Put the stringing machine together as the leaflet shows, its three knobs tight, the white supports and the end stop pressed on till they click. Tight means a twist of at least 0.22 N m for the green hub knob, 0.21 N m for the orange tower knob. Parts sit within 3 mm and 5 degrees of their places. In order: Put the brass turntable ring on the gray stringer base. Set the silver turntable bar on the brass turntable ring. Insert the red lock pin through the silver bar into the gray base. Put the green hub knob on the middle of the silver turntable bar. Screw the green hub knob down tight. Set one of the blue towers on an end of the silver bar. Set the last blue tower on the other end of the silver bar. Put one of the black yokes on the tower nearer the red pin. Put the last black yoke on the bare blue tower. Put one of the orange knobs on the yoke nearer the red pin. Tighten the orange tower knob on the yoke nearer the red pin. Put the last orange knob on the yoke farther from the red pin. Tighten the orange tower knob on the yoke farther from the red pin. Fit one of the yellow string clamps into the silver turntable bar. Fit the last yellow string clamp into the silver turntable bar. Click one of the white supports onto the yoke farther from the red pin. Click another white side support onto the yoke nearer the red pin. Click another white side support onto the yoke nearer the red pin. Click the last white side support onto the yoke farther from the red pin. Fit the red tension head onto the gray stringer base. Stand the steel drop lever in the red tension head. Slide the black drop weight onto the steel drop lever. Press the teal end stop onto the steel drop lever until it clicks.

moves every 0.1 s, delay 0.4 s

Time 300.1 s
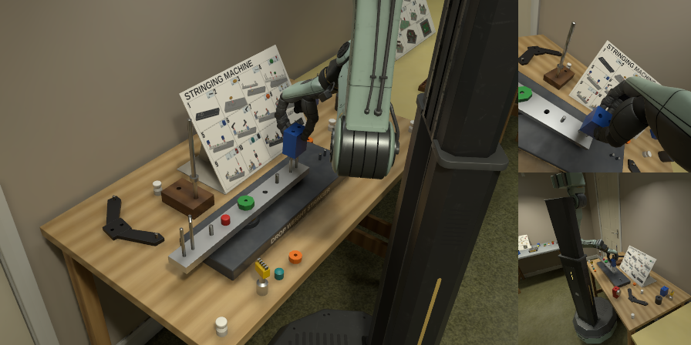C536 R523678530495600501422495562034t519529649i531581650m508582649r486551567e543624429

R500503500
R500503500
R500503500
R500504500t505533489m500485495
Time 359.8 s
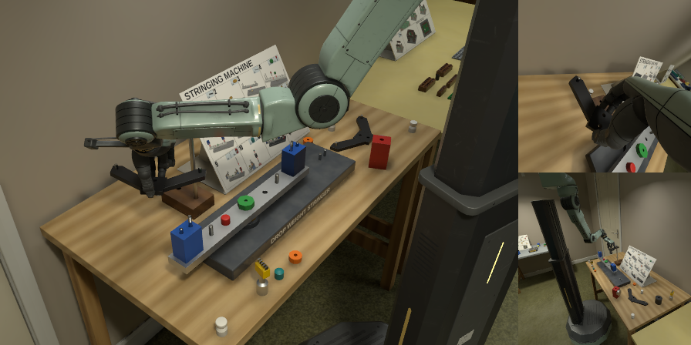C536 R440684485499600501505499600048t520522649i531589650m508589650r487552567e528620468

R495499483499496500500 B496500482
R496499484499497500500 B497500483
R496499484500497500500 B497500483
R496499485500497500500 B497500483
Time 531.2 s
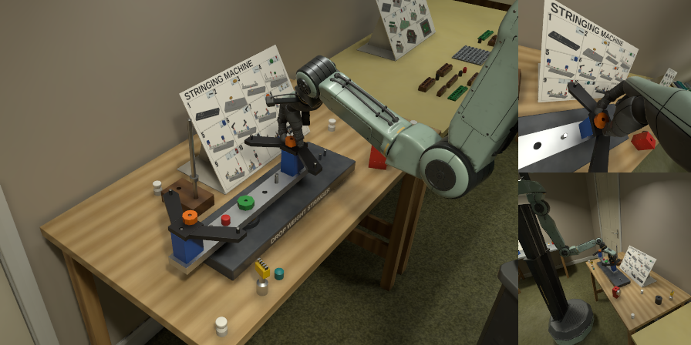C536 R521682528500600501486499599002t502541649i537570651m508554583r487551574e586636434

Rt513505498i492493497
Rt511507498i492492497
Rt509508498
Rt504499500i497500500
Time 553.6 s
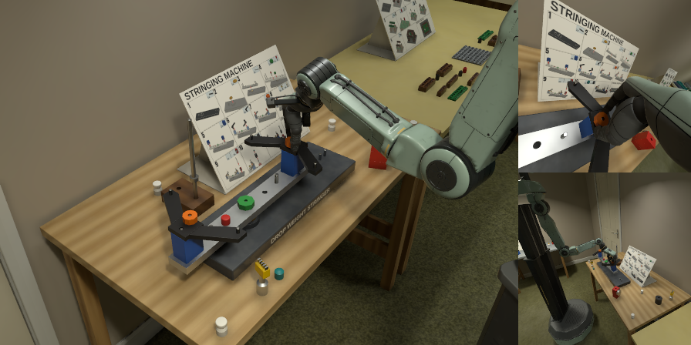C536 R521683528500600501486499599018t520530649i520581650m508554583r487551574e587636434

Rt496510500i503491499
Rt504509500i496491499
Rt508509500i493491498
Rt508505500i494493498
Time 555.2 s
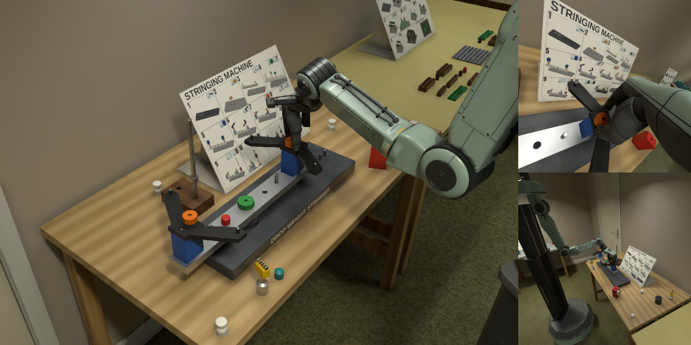C536 R521683528500600501486499599014t517533649i522578651m508554583r487551574e587636434

Rt488501500i512498500
Rt482507500i516493500
Rt484510500i515490500
Rt493510500i507491500
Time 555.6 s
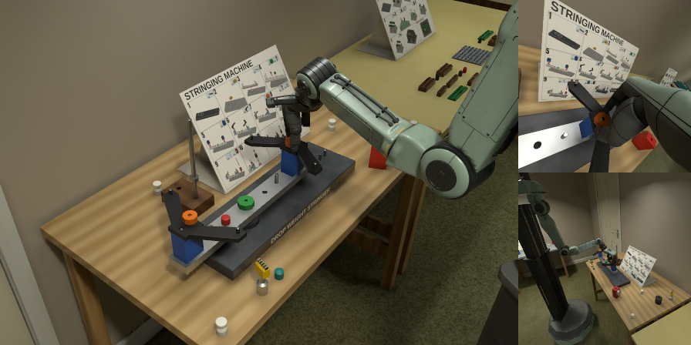C536 R521682528500600501486499599019t519529648i522581650m508554583r487551574e587636434

Rt502510500i499491499
Rt507510500i494491498
Rt509506500i494493498
Rt508504500
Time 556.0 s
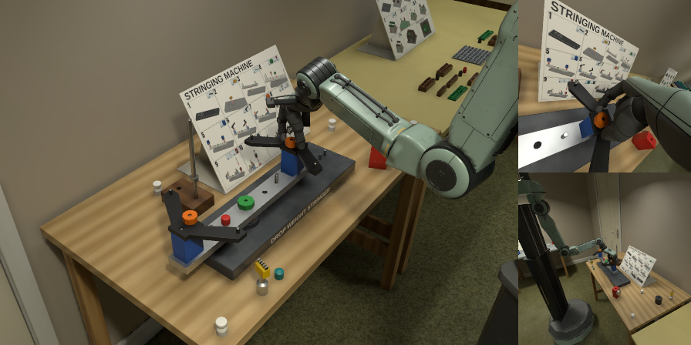C536 R521682528500600501486499599008t500536649i540573650m508554583r487551574e587636434

Rt509504500i494494498
Rt509504499i493495497
Rt511504499i492495497
Rt512504498i492494497
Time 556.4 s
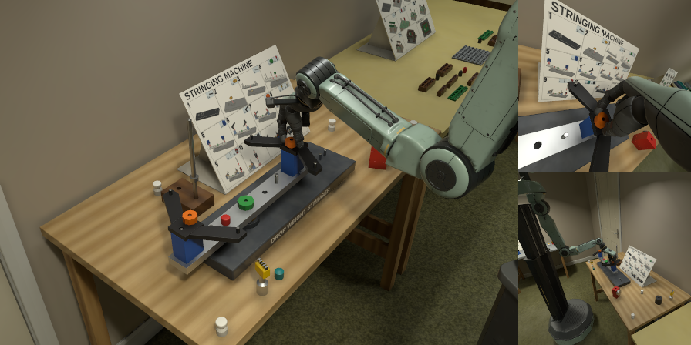C536 R521682528500600501486499599001t503541649i538570651m508554583r487551574e587636434

Rt512505498i492493497
Rt512506498i493492497
Rt510508498i495492498
Rt505500500i497500500
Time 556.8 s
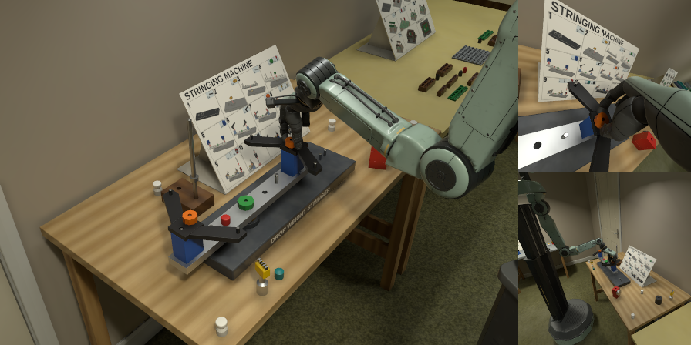C536 R521683528500600501486499599008t508537649i531575651m508554583r487551574e587636434

Rt502498500i498502500
Rt502495500i499504500
R500500500t498496499i501503499
Rt490499499i508500499
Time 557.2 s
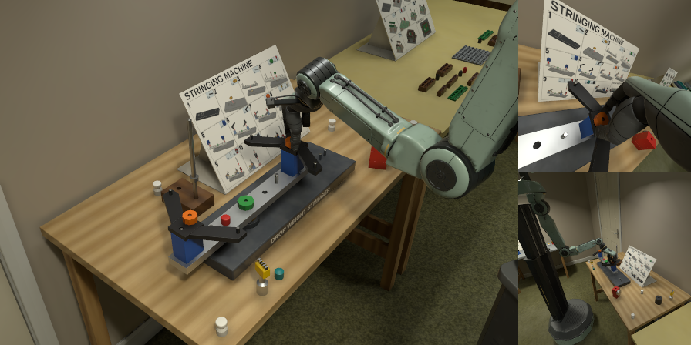C536 R521683528500600501486499599013t519533649i521578651m508554583r487551574e587636434

Rt483505500i515495500
Rt483510500i517491500
Rt489510500i510491500
Rt499510500i502491499
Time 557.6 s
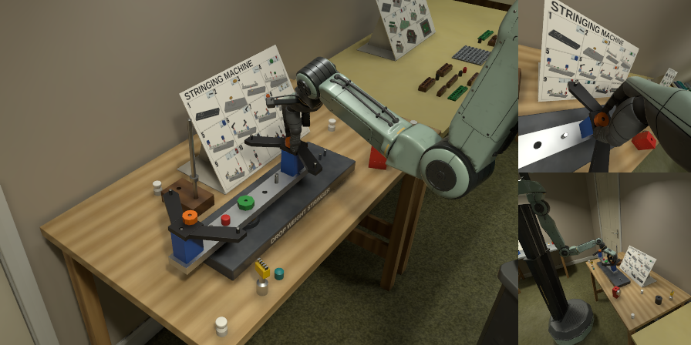C536 R521683528500600501486499599019t516529648i524581650m508554583r487551574e587636434

Rt506510500i496491499
Rt508509500i494490498
Rt508505500i494493498
Rt508504500
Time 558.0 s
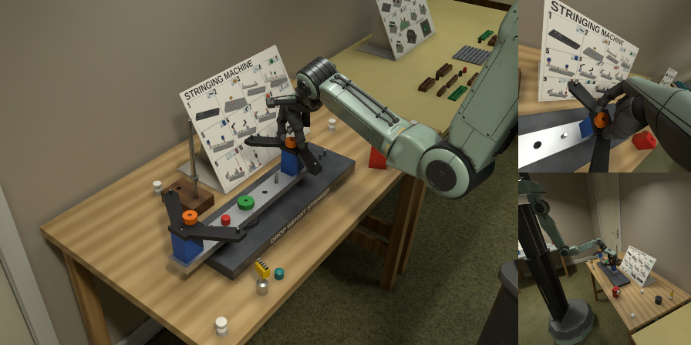C536 R521683528500600501486499599005t499538649i540572650m508554583r487551574e587636434

Rt509503499i493494497
Rt511503499i492495497
Rt513503499i492495497
Rt513504498i492494497
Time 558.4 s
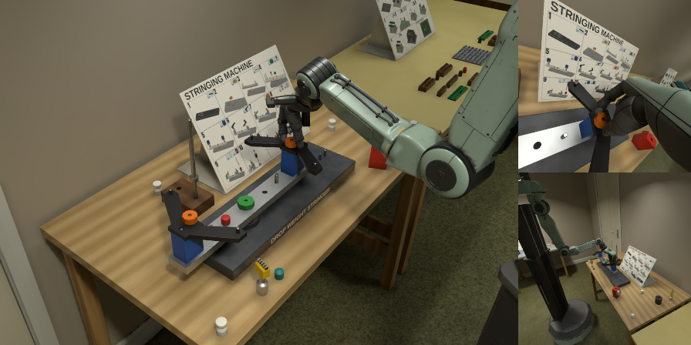C536 R521682528500600501486499599002t502541649i537571651m508554583r487551574e587636434

Rt512506498i492492497
Rt511507498i494491498
Rt509508498
Rt503499500i498500500
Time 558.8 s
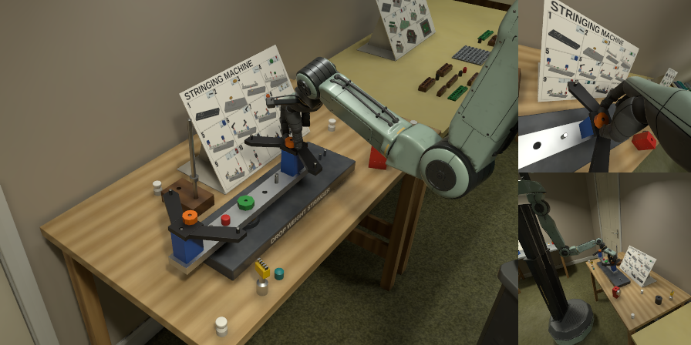C536 R521683528500600501486499599011t511535649i528577651m508554583r487551574e587636434

Rt502496499i499503499
Rt500496500i499504499
Rt494498500i505502500
R500500500t486502500i513497500
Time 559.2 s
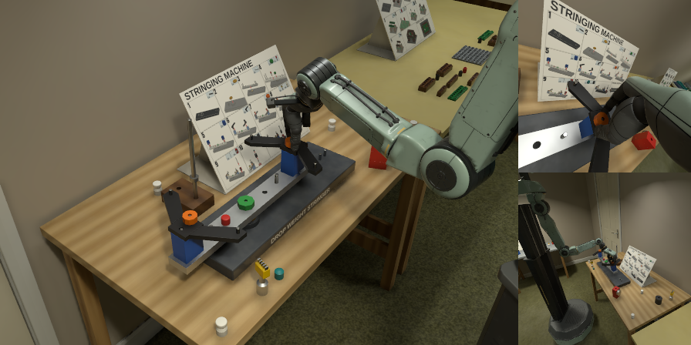C536 R521683528500600501486499599013t519533649i521578651m508554583r487551574e587636434

Rt482508500i517492500
Rt485510500i514490500
Rt494510500i505491499
Rt503510499i497491498
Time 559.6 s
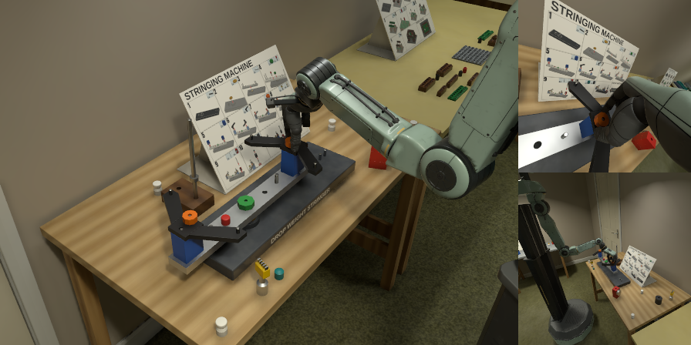C536 R521683528500600501486499599018t513530649i527581651m508554583r487551574e587636434

Rt509510499i494491498
Rt509505500
Rt508503500i495493498
Rt509503500i494494498
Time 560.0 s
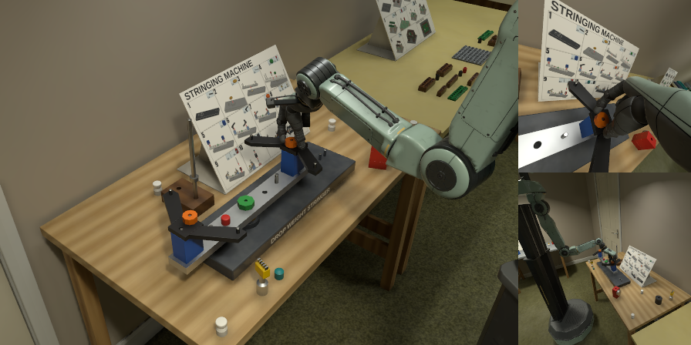C536 R521683528500600501486499599003t499540649i540570650m508554583r487551574e587636434

Rt510503499i493495497
Rt512503499i492495497
Rt513504498i492495497
Rt513505498i491493497
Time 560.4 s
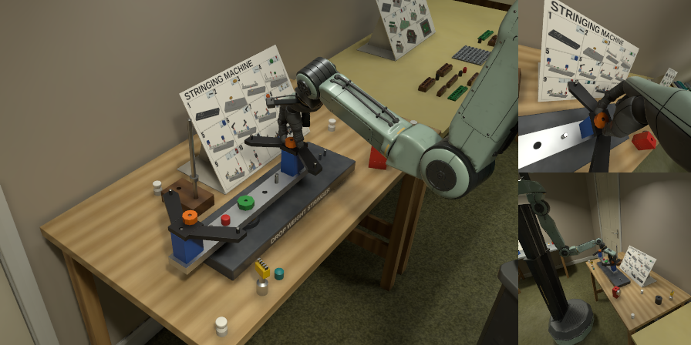C536 R521683528500600501486499599002t503541649i537570651m508554583r487551574e587636434

Rt512507498i492492497
Rt510508498
Rt505500500i498500500
Rt503497500i499503500
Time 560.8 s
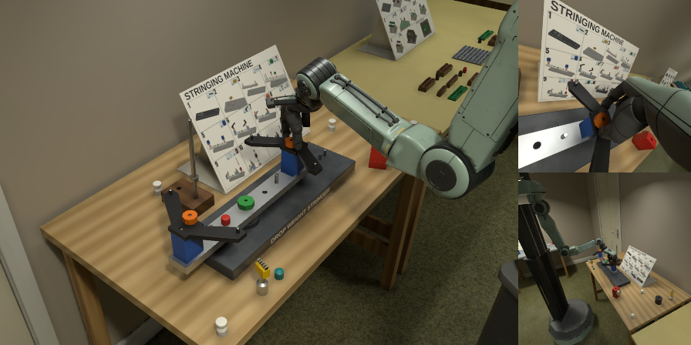C536 R521683528500600501486499599012t512534649i526577651m508554583r487551574e587636434

Rt502496500i499504500
Rt498497500i503502500
Rt489500500i510499500
Rt483506500i516494500
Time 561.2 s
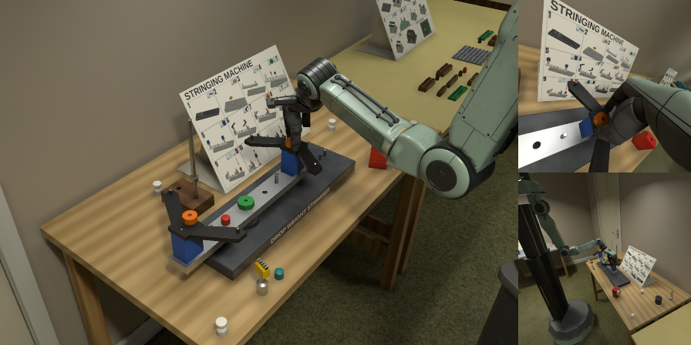C536 R521683528500600501486499599015t518532649i520579650m508554583r487551574e587636434

Rt483510500i516490500
Rt491510499i509491499
Rt500510499i500491498
Rt507510499i495491498
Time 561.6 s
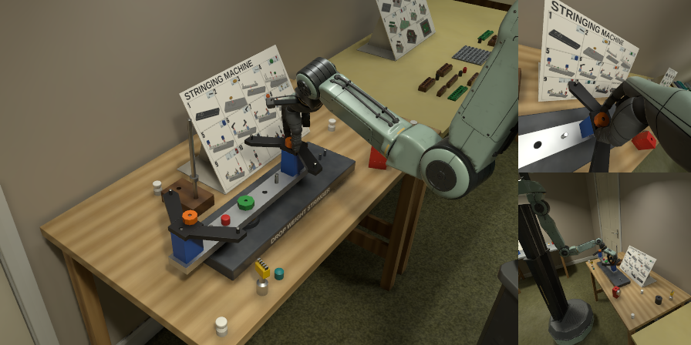C536 R521683528500600501486499599018t512529649i528580651m508554583r487551574e587636434

Rt508508500i494491498
Rt508504500i495493498
Rt508503500i494494498
Rt509503500i493495498
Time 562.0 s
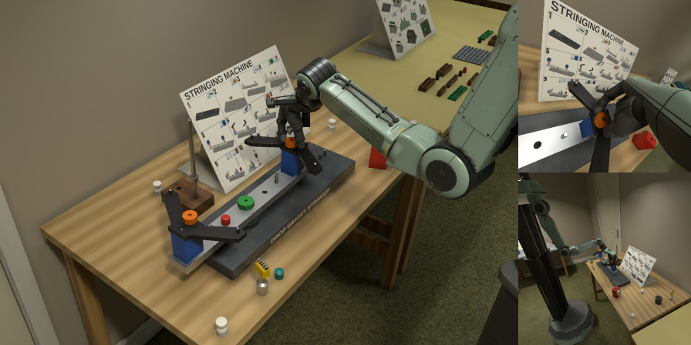C536 R521683528500600501486499599001t501542648i539570650m508554583r487551574e587636434

Rt511503499i492495497
Rt512503498i492495497
Rt513505498i492494497
Rt513506498i493493497
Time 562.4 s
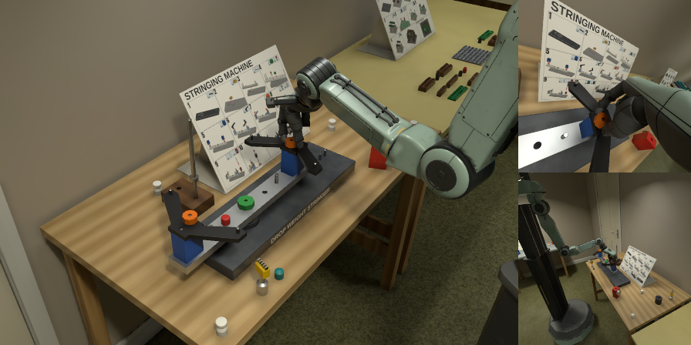C536 R521683528500600501486499599003t504540649i536571651m508554583r487551574e587636434

Rt511508498i494492498
Rt509509498
Rt504499500i498501500
Rt503496500i499504500
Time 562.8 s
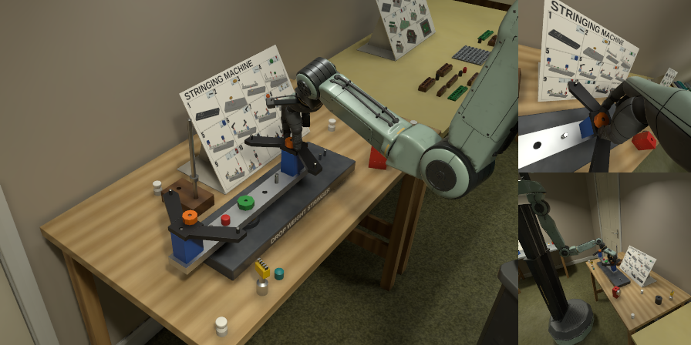C536 R521683528500600501486499599013t514534649i525577650m508554583r487551574e587636434

Rt501496500i501504500
Rt493499500i507501500
Rt485504500i514496500
Rt482509500i517491500
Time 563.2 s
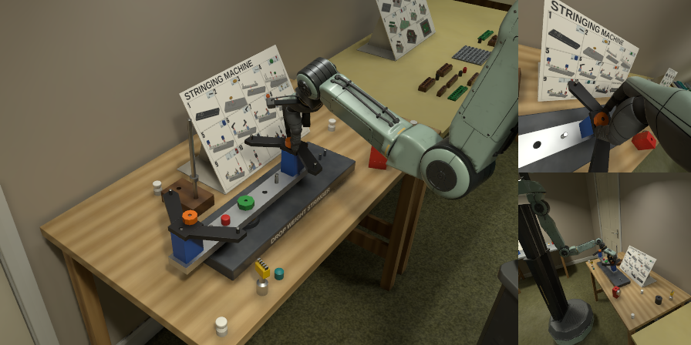C536 R521683528500600501486499599015t519532649i520579651m508554583r487551574e587636434

Rt487510499i512490499
Rt496509500i503491499
Rt504509499i496491498
Rt508509500i493491498
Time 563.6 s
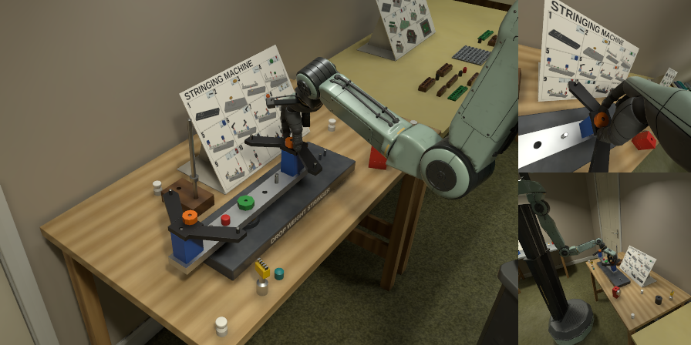C536 R521683528500600501486499599016t508531649i532579651m508554583r487551574e587636434

Rt508505500i494493498
Rt509504500
Rt509503499i494494497
Rt511503499i493494497
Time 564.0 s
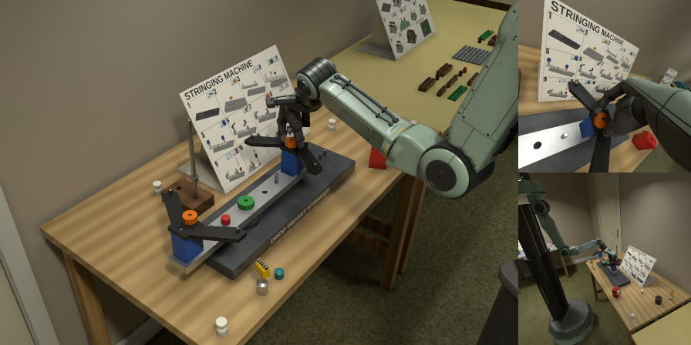C536 R521683528500600501486499599001t501542649i539570650m508554583r487551574e587636434

Rt512503499i492495497
Rt513504499i492494497
Rt514505498i492493497
Rt513506498i492492497
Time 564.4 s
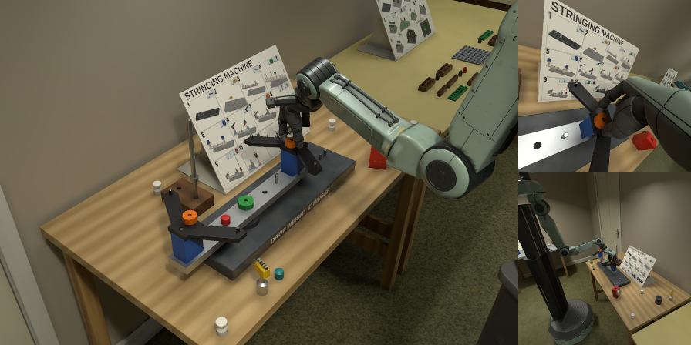C536 R521683528500600501486499599004t504540648i535573651m508554583r487551574e587636434

Rt512507499
Rt508497501i497501500
Rt508494500i499504500
Rt507494500i500505500
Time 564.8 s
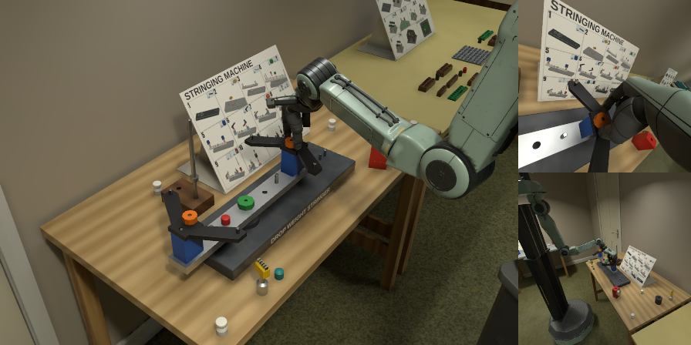C536 R521683528500600501486499599010t511536648i525576650m508554583r487551574e587636434

R499500500t497498500i504502500
Rt487502500i511498500
Rt482507500i516493500
Rt484510500i515490500
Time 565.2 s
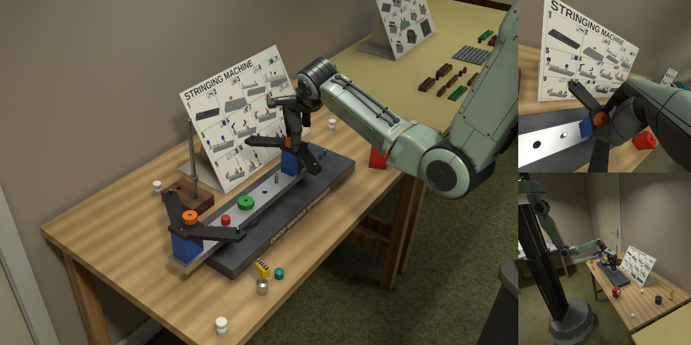C536 R521683528500600501486499599017t519531648i520580650m508554583r487551574e587636434

Rt493510500i507491500
Rt502510500i499491499
Rt507510500i494491498
Rt509505500
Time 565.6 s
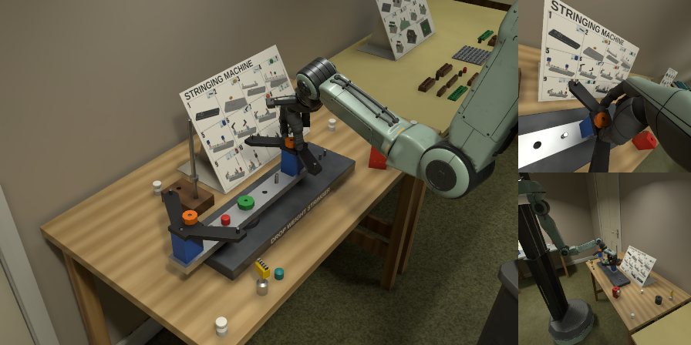C536 R521683528500600500486499599010t501535649i538575650m508554583r487551574e587636434

Ri495493498
Rt509504500i495494498
Rt510503499i493495497
Rt512503499i492496497
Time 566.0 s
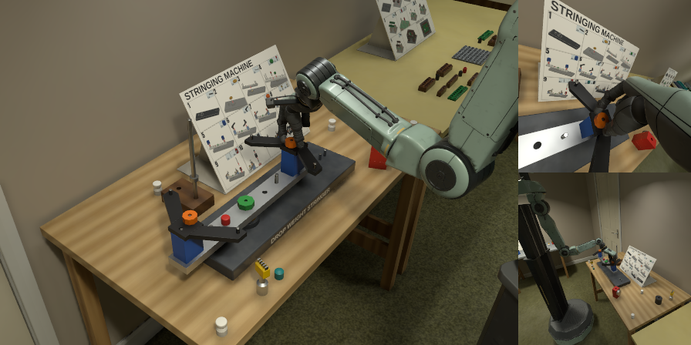C536 R521683528500600501486499599001t501542649i538570651m508554583r487551574e587636434

Rt513503499i491495497
Rt515504499i492494498
Rt515505499i492493498
Rt516508498
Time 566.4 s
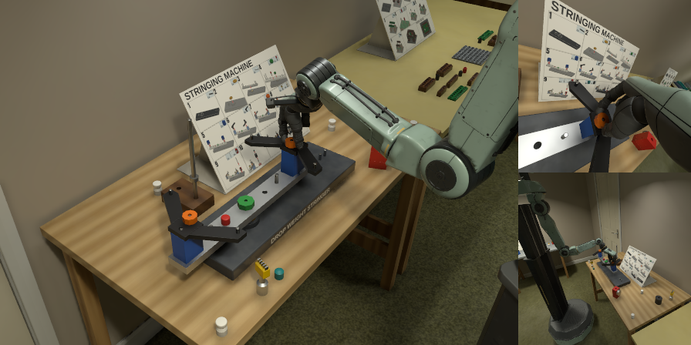C536 R521683528500600501486499599004t504539648i534572650m508554583r487551574e587636434

Rt511499500i496501499
Rt508497500i498503499
Rt507495500i499505500
Rt501497500i502503500
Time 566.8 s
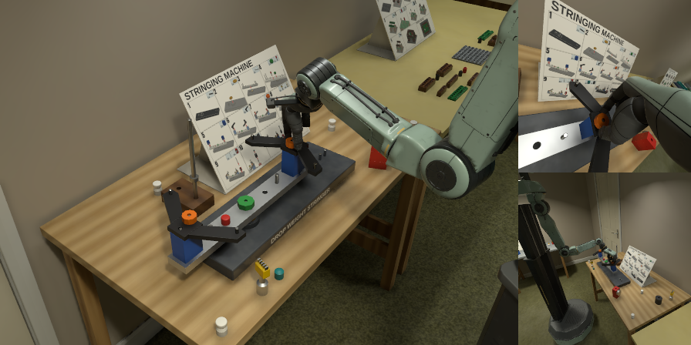C536 R522683528500600501486499599011t512534648i522576651m508554583r487551574e587636434

Rt491500500i508501500
Rt483505500i515496500
Rt482510500i516491500
Rt489510500i510490500
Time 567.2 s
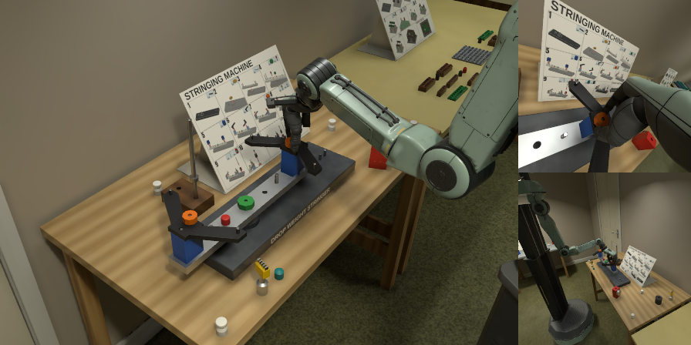C536 R521683528500600501486499599018t520530648i520580650m508554583r487551574e587636434

Rt499510500i502491499
Rt506509500i496491499
Rt508509500i494491498
Rt508505500i494493498
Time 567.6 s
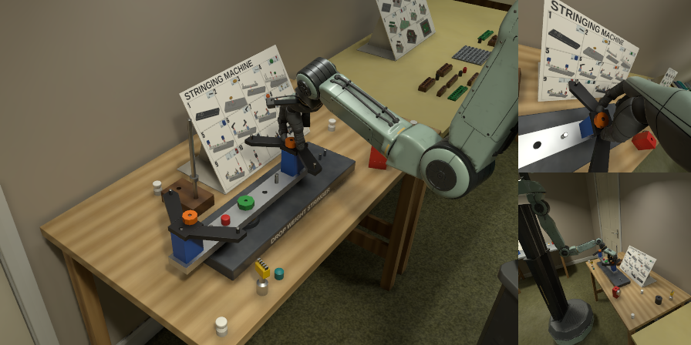C536 R521683528500600501486499599010t501535649i538574650m508554583r487551574e587636434

Rt508504500
Rt510504499i494494497
Rt512503499i493495497
Rt514503499i492496497
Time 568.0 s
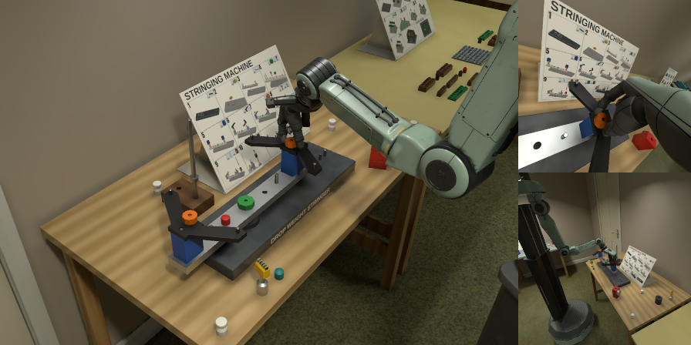C536 R521683528500600501486499599001t502541649i538570651m508554583r487551574e587636434

Rt515504499i491495498
Rt516505499i492495498
Rt515507499i493494498
Rt514509499
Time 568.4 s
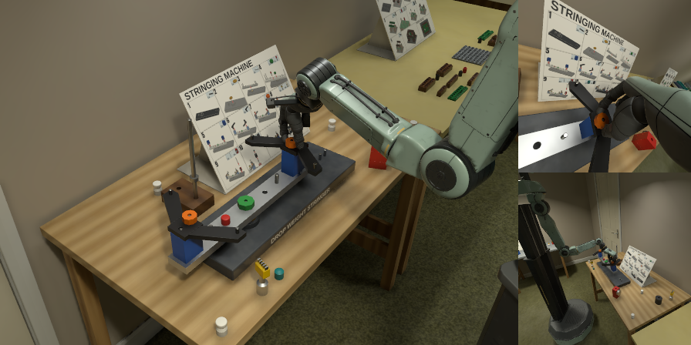C536 R521683528500600501486499599005t504539648i533573650m508554583r487551574e587636434

Rt510506499i499494498
Rt508500499i499500499
Rt508494500i499505500
Ri499505500
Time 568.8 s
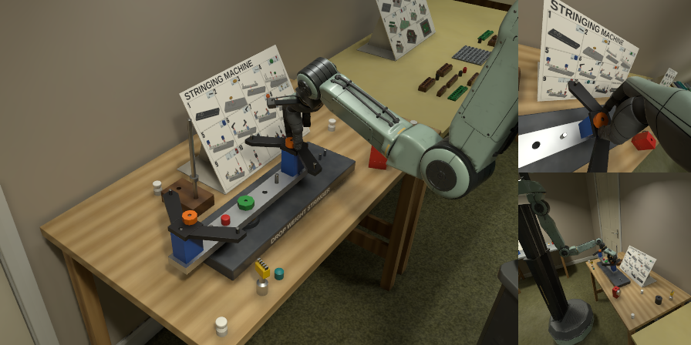C536 R522683528500600501486499599011t512535648i522576650m508554583r487551574e587636434

Rt503497500
Rt499499500i500501500
Ri501500500
Rt501500500i499500500
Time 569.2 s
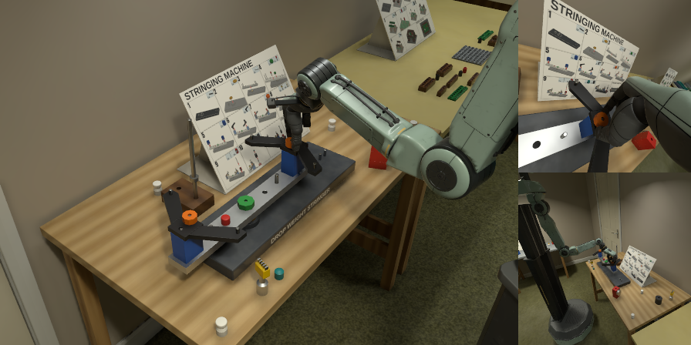C536 R521683528500600501486499599017t519530648i520580650m508554583r487551574e587636434

Rt501501500i500501500m500500502r500499501
Rt500501500r500498505
Ri500501500m499500503
Rt499498500i499502500m499500503r500499504
Ri499502500
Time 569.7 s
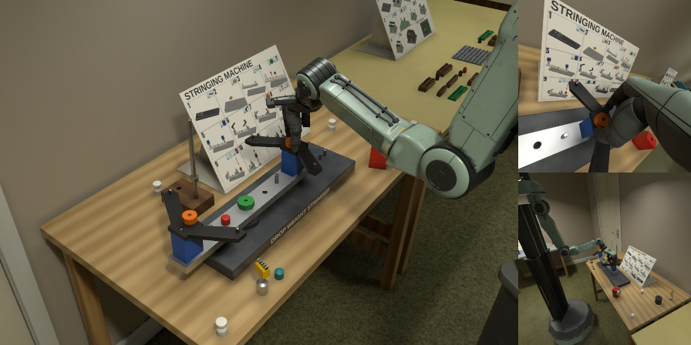C536 R521683528500600501486499599020t519529648i520581650m508554583r487551574e587636434

R500501500m500500502
Rm500499502
R500501500
hold
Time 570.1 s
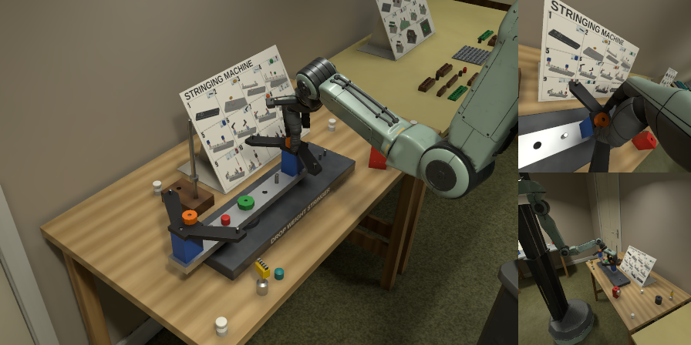C536 R521683528500600501486499599020t520529648i520583650m508554587r487548579e587636434

R500502500
hold
R500500500i500501500
hold
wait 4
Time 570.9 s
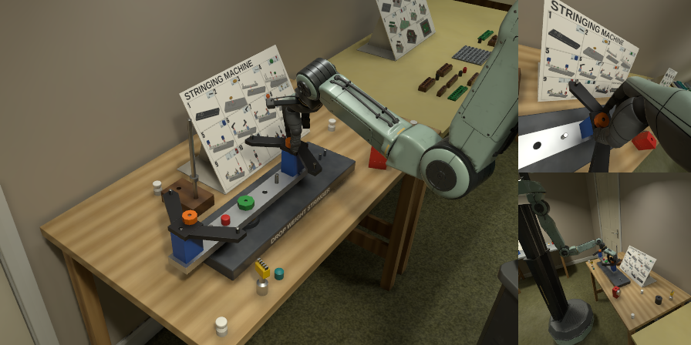C536 R521683528500600501486499599022t519527648i520585650m508553589r487548580e587636434

Rt500501500i500499500
Rt500504500i500495500
hold
Rt500504500i500495500
Rt500499500i501495500
Ri501495500
Ri501494500
Rt500501500i500498499
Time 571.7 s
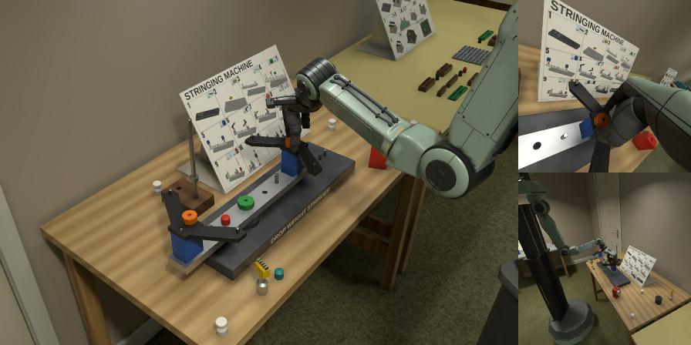C536 R521683528500600501486499599018t519530648i520582650m508553589r487548580e587636434

R500501499t500505499i500495498m500500499r500500499
R500502499t501510498i501491497m500500496r500500496
Rt501511498i502489497
Rm500500496r500500496
Rm500500496r500500497
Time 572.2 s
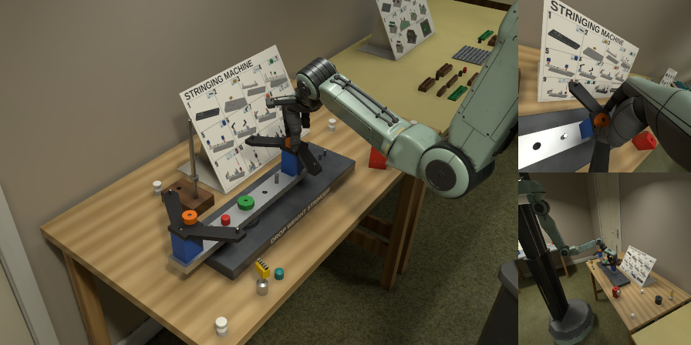C536 R521683528500600501486499599016t519529648i521577650m508553589r487548580e587636434

R500502500m500500496r500500497
Rm500500496r500500497
Rm500500496r500501497
Rm500500496r500501497
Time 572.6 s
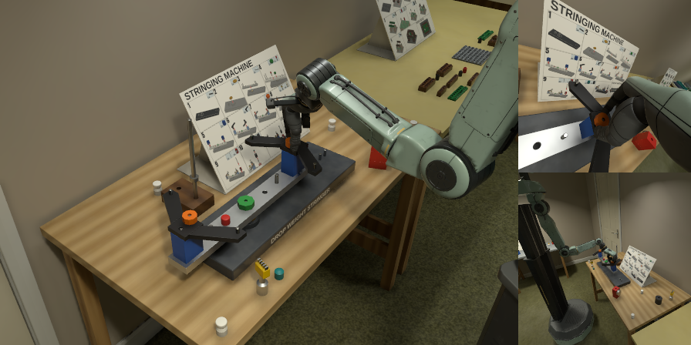C536 R521683528500600501486499599014t520532648i521576650m508553585r487548576e587636434

hold
Rm500501497r500501497
R500501499
hold
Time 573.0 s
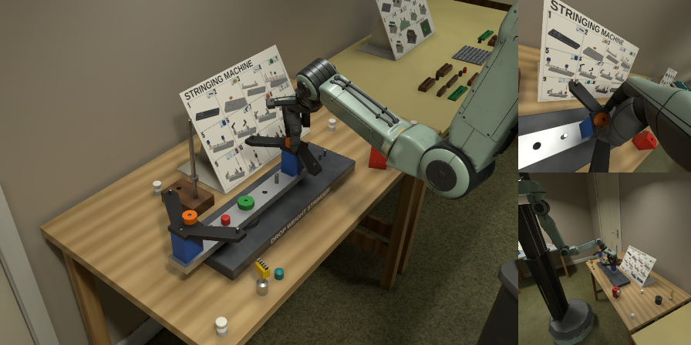C536 R521683528500600501486499599014t520532648i521576650m508553579r487549571e587636434

R500502500r500502499
hold
hold
hold
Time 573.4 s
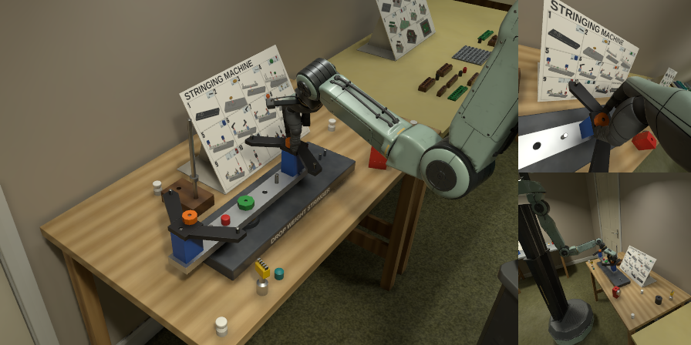C536 R521683528500600501486499599014t520532648i521576650m508554576r487550568e587636434

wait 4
R500501500
hold
hold
R500502499
hold
hold
hold
R500501500
hold
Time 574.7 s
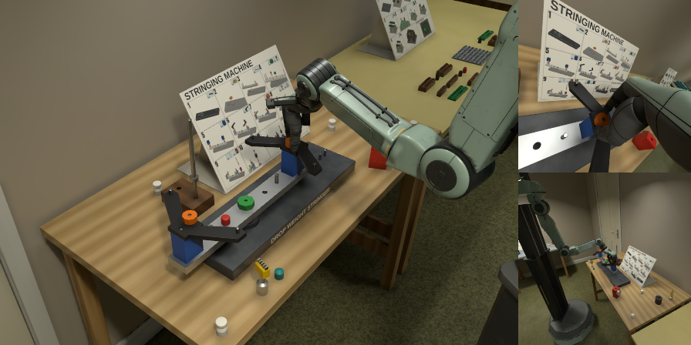C536 R521683528500600501486499599014t520532648i521576650m508554576r487552567e587636434

hold
R500502500500503500500
R500502500500510500500
R500501500500514500500
R500502500500515500500
R500502500499515499500
R500501500499516499500t505510498
R500500500501494500500
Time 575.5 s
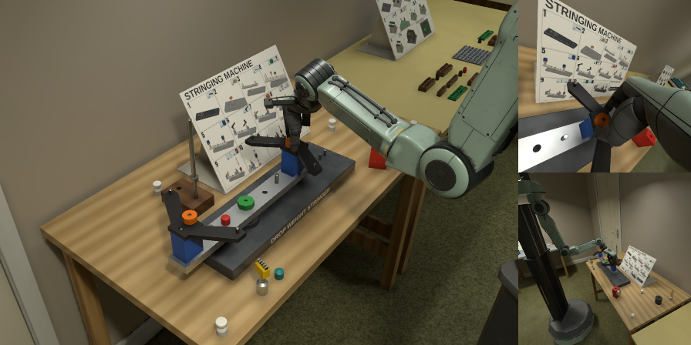C536 R521683528499600501493499600014t519532648i521576650m508554576r487552567e586635435

Rt508510498i500491498
hold
hold
hold
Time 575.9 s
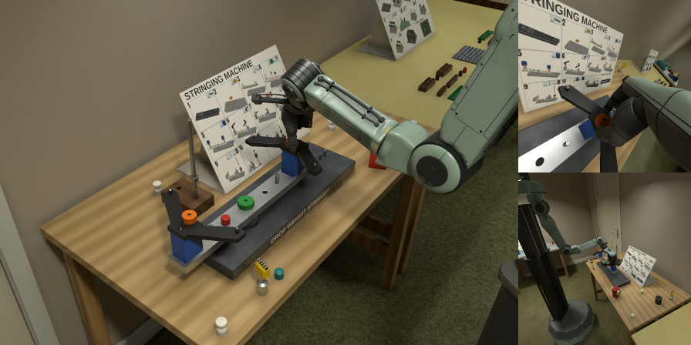C536 R521683528500600501515499599014t515532648i522575649m508554576r487552567e582634437

Rt502505499i500495499
Rt500501500i500501500
Rt501500500
Rt501500500i500501500
